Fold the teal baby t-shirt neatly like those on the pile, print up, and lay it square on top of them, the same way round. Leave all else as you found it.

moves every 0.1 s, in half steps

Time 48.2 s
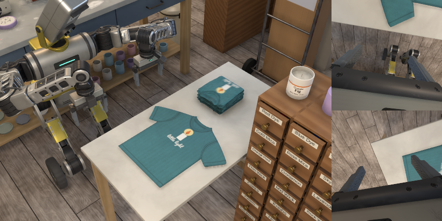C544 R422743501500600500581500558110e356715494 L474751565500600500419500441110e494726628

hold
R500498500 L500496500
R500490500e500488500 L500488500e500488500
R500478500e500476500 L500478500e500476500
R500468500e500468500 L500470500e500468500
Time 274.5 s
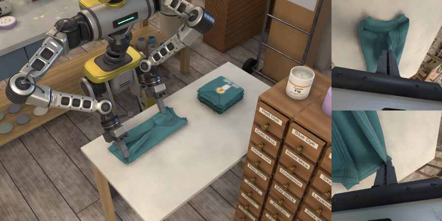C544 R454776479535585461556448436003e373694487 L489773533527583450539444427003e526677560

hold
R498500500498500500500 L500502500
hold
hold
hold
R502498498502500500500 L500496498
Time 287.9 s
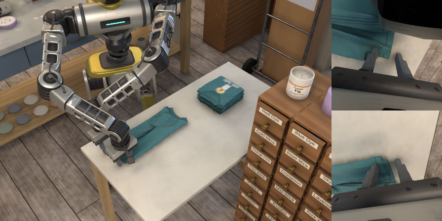C544 R451781478498598518425510434042e393702500 L436782493515599497425510434042e484699530

R500508500
R500506500
hold
L500508500
R500506500502500500496 L500508500502500498496
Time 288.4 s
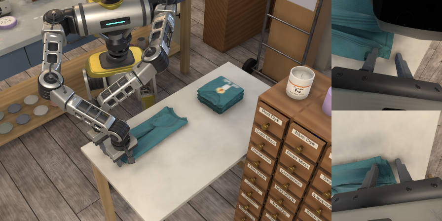C544 R451781478498598517425510435041e393702500 L436782493515599497425509434041e484699530

R502506500507500495500 L502506502
R504506502509500489496 L504504504504500496496
R506506505509498489500 L504504504505500494500
R509508509507498491495 L504506504505500494495
R511510509507500493500 L505506507504500496500
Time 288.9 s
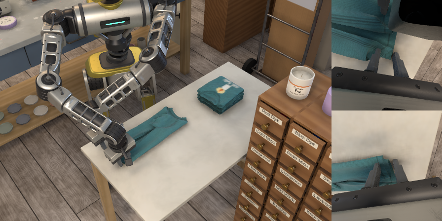C544 R451781477504597522426517435031e391703500 L437781493518598499426513435030e482699530

R511510509509500493494 L507506509504500496495
R513510509509498491500 L509506509507500495500
R513510511507498491495 L509506507507500495495
R515510512507498491500 L509506507507500495500
R513508513509498493494 L507504507505500494495
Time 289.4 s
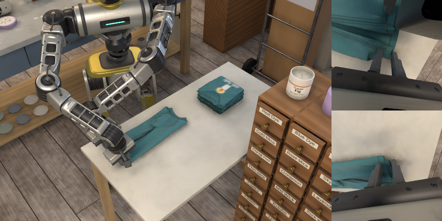C544 R452781478508596526426523436023e391704501 L437781494521598502426517435022e481700530

R515508514507498493500 L509504507
R511508511505500494494e500500500 L508504505504500496495
R513506511e502498500 L508504505504500496500
R509504509504498496496e504502500 L508502505502500496497
R511504509 L510502505
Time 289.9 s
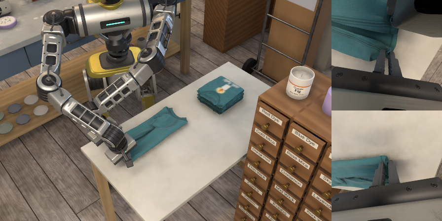C544 R454781479511595529428527437009e391704500 L439782495524597505427521435010e480700531

R506502505502500498497 L508502503502500498497
R506502505 L506502503
R504502502 L504500502500500500500
L502500500
hold
hold
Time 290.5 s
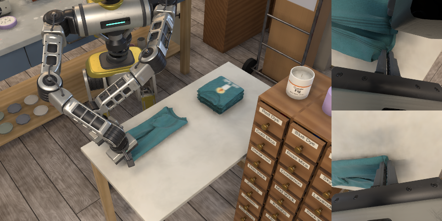C544 R455781480511595530428529437005e392705501 L440781496525597505427522436005e481700530

hold
hold
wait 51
R500492500498500502500 L500492500498500502500
R500482502496500504500 L500484500498500504500
R500476502495500506500 L502478500497500506500
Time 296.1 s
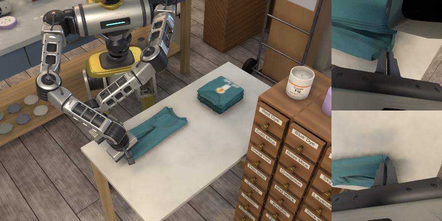C544 R455779481510595529428527436005e391703500 L440780496523597504426520435004e483698530

R500476502495500506500 L504474500495500506500e529486493
R504472502493500507500 L506470501493500505500
R506468505493500507500 L506466503493500505500
R507464507493500509500 L507462507495500508500
R507464509493500509500 L509460511495500508500
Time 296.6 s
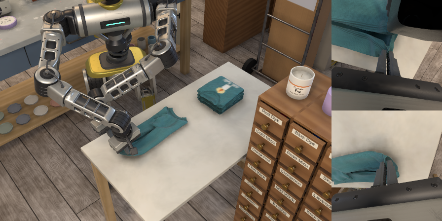C544 R456770482502598522426516435005e392697499 L442770497517599498425512435004e492692528

R511460511491500509500 L513460511493500509500
R515458514491500511500 L515460512491500509500
R520458516491500513500 L517460514493500509500
R524460519491500513500 L518460518493500509500
R526462521491500511500 L524460523491500509500
